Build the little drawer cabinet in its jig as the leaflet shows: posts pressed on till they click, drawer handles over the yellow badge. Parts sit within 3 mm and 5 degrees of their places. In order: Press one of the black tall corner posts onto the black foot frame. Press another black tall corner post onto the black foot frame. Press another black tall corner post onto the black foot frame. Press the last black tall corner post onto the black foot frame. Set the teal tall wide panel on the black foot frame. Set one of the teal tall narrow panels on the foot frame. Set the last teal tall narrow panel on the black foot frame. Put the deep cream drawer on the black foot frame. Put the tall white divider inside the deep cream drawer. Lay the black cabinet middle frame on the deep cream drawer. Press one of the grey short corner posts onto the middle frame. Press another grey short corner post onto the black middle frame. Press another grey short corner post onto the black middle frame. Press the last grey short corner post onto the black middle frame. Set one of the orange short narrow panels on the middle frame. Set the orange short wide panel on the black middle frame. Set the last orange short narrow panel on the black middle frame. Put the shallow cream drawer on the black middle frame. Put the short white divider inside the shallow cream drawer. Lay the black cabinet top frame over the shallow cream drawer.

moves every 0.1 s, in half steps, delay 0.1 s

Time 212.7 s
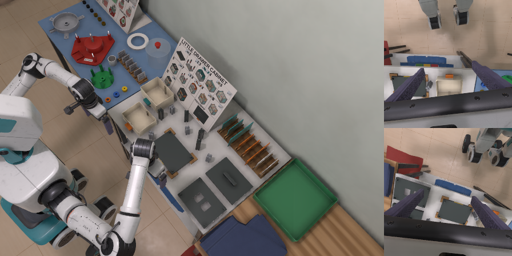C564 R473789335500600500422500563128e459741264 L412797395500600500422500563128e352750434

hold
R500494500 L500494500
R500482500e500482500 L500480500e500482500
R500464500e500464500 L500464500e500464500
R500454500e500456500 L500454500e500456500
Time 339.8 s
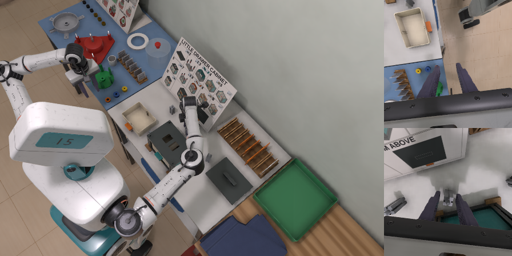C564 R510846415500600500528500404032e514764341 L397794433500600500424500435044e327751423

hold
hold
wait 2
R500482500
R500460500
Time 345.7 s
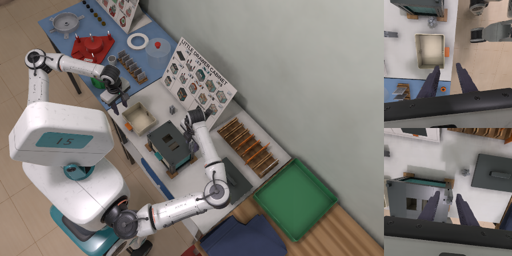C564 R516812379500600500565500424044e535745306 L434809418499600500441499419044e361744435

R508430477 L610548455500478498500
R519446450 L602552458502480496500
R532466417 L579558468502486496500
R542484391 L552558479500490498500
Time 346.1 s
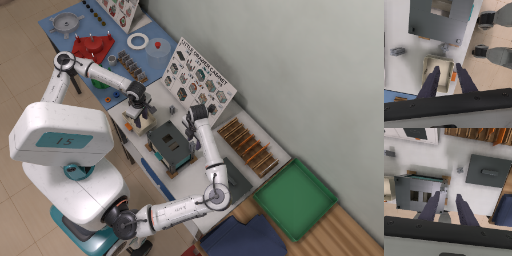C564 R518797373500600500565500424044e535739301 L457820408499600500455499411044e388745433

R545494379e512516378 L527548491
R546498377e502520375 L508534499
R546500377 L500516500
R545502381 L500504500
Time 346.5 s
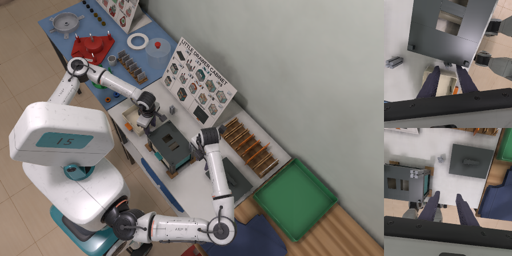C564 R528795348500600501565501424044e538743274 L465830406499600500459500409044e396751431

R538502398
R530500417
R523500444
R515500464
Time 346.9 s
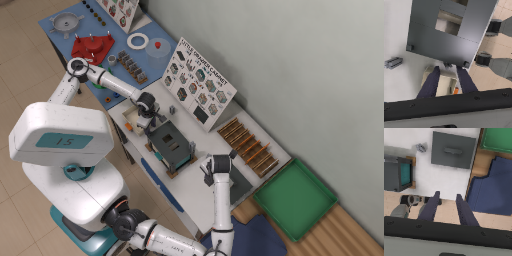C564 R536795325500600501565501424044e534750253 L465831406499600500459500409044e396751432

R506502483
hold
hold
R502500500
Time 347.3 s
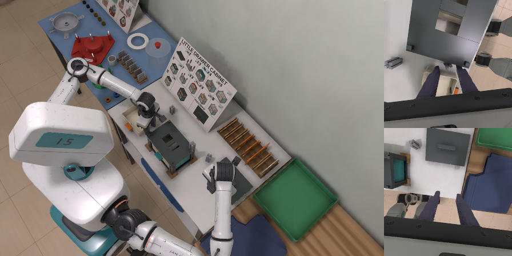C564 R538795321500600500565500424044e532752250 L465831406499600500459500409044e396751432

hold
R500500500
hold
hold
L500510500
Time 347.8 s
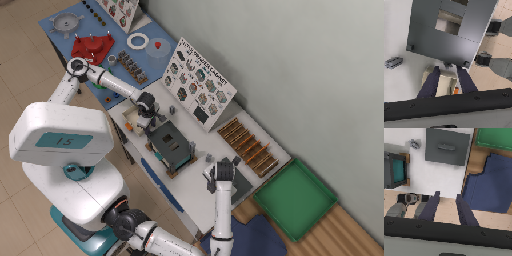C564 R538795321500600500565500424044e532752250 L465831406499600500459500409044e396751432

L498522500500500498500
L498534500
L498544500
L498564500
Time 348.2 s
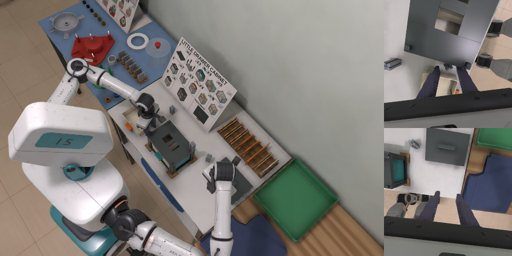C564 R538795320500600500565500424044e532752250 L465833406501600499459500409044e395752432

L500564500
L500534500
L498522498
L502512500
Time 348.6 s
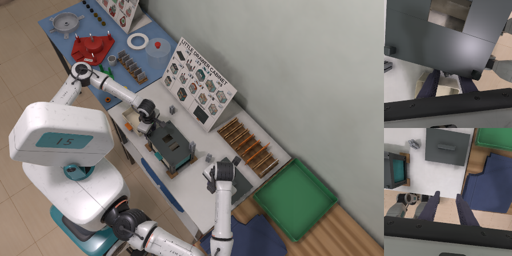C564 R538795320500600500565500424044e532752250 L464846406500600500459500409044e396759432

hold
L500500500
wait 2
L500500500500500500460
L500500500500500500460
L500500500500500500460
hold
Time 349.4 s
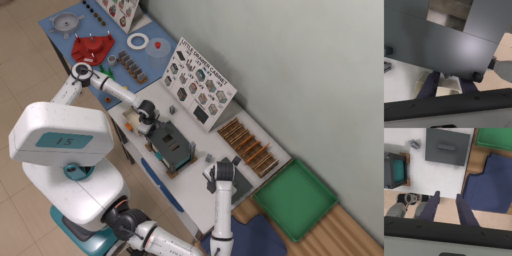C564 R538795321500600500565500424044e532752250 L464846406500600500459500409044e396759432

L500500500500500500462
hold
hold
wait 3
L500486500
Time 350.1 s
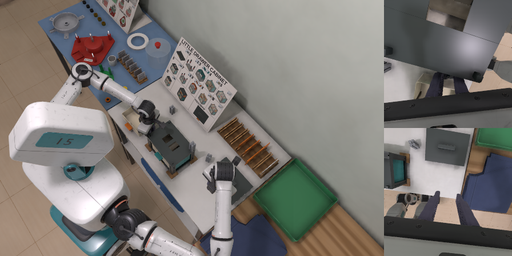C564 R538795321500600500565500424044e532752250 L464846406500600500459500409021e396759432

L500466500
L494440499500504500500
L485420493500508502500
L466408483500514502500e470444503
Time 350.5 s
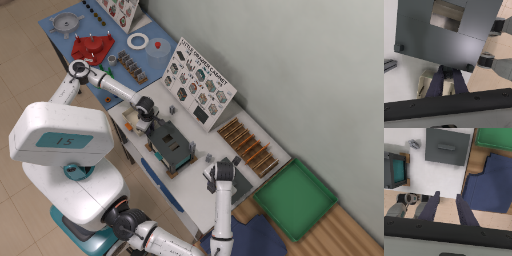C564 R538795321500600500565500424044e532752250 L463834405501600500456500410021e394753432

L450408477500522502500
L445422475500524500500
L454440478498520502500
L478454482498518502500
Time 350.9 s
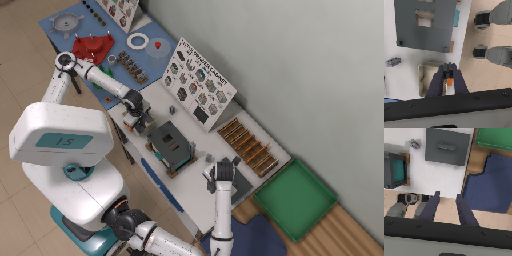C564 R538795321500600500565500424044e532752250 L452816400501600500443501418021e385743433

L507462485500518502500
L534456483500520502500
L552450481500522500500
L556458480500522500500
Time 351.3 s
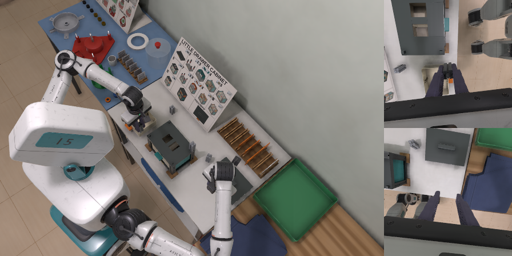C564 R538795321500600500565500424044e532752250 L458806396500600500431500428021e391739430

L547474485500520500500
L527498491500512498500
L512516497500504498500
L502516500
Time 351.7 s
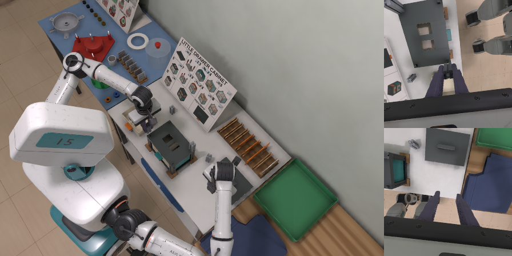C564 R538795321500600500565500424044e532752250 L465804394500600500424500435021e398738428

hold
hold
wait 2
L502504498
L504508496502500502500
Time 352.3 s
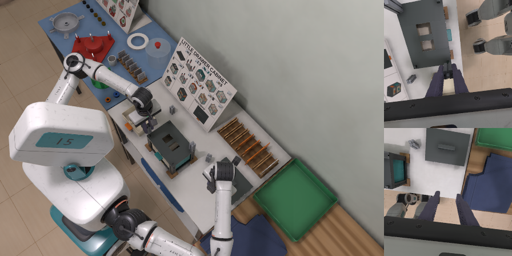C564 R538795321500600500565500424044e532752250 L465806394500600500424500435021e398739428

L504516496
L504522498
L502516498
hold
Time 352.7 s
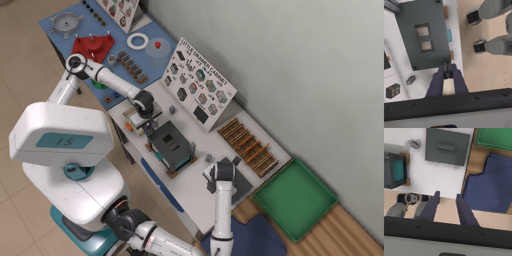C564 R538795321500600500565500424044e532752250 L466809393499600501424500435021e400741428

hold
hold
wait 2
L500502500
L500506500
